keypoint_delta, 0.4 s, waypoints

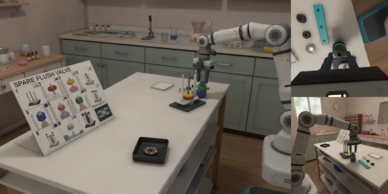R 320 496 1571, 0 100 0, 71 0 -70, 40. Base. Camera 597, 0 35 93, 100 0 0

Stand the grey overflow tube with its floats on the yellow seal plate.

R500510500 B500500500
